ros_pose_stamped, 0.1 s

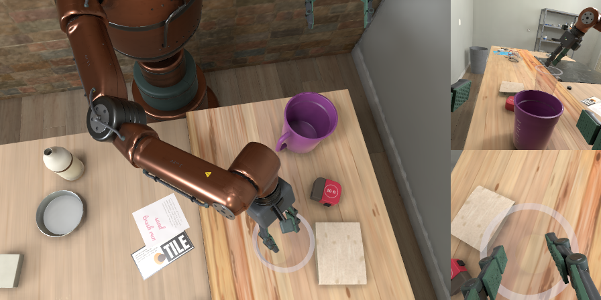R 818 -422 206, 47 -10 -88, -22 -98 0, 58. L 637 129 284, 53 -84 -13, -85 -52 -11, 138. Camera 756 -584 1039, -20 29 -94, 81 58 1
right_pose: {position: {x: 0.8182, y: -0.4216, z: 0.2064}, orientation: {x: 0.963, y: -0.106, z: 0.247, w: 0.027}}
right_gripper: {position: 0.0584}
left_pose: {position: {x: 0.6371, y: 0.1291, z: 0.2837}, orientation: {x: 0.637, y: -0.396, z: 0.597, w: 0.285}}
left_gripper: {position: 0.1380}

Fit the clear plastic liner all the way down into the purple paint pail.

right_pose: {position: {x: 0.8230, y: -0.4209, z: 0.2019}, orientation: {x: 0.963, y: -0.107, z: 0.247, w: 0.029}}
left_pose: {position: {x: 0.6365, y: 0.1287, z: 0.2841}, orientation: {x: 0.636, y: -0.397, z: 0.597, w: 0.285}}
